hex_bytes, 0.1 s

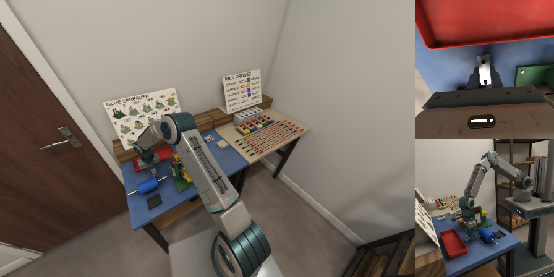R -332 715 507, 0 100 1, 85 0 52, 24. Base. Camera 1543, 0 66 75, 100 0 0

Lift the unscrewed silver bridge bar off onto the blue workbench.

802805831800800800FFF800800800
